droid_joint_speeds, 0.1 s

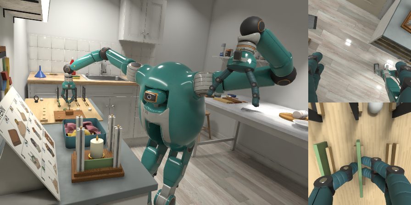R joints 90 120 -122 71 -52 60 -21, 199 -754 42, 0 0 -100, -91 42 0, 3, tips 0 -10 146, 12 10 147, -12 10 147. L joints 117 125 -68 117 -66 100 -67, 325 453 338, 30 0 -95, 0 -100 0, 126, tips 0 75 145, 12 -74 147, -12 -74 147. Torso joints 454. Base. Camera 1010 658 451, -78 -59 -23, -62 78 10

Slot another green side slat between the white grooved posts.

[-0.01, 0.08, 0.16, 0.03, -0.11, 0.12, 0.05, 1.00, 0.000, 0.052, -0.033, 0.000, -0.041, -0.023, 0.000, -0.041, -0.023, 0.00, 0.01, 0.00, 0.00, 0.00, 0.00, -0.01, 0.00, 0.000, 0.000, 0.000, 0.000, 0.000, 0.000, 0.000, 0.000, 0.000, 0.000, 0.000, 0.000, 0.00]
